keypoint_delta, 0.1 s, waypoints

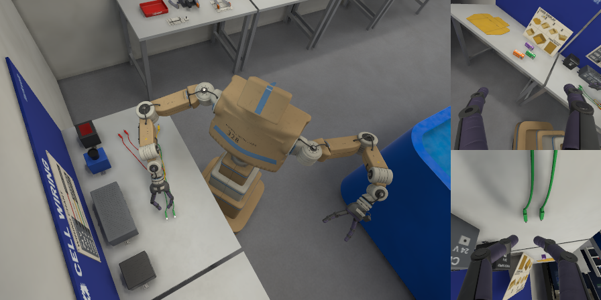R -114 1391 411, 21 77 -61, 97 -10 20, 26, tips 0 -21 146, 0 21 146. L 658 1162 273, -60 56 -57, -80 -42 43, 126, tips 0 75 146, 0 -74 147. Base. Camera 2276, 12 87 47, 99 -14 0

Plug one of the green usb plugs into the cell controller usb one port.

R501519497518495502478501494t500512496i500484494 L499500500501500501501499501 B500501500
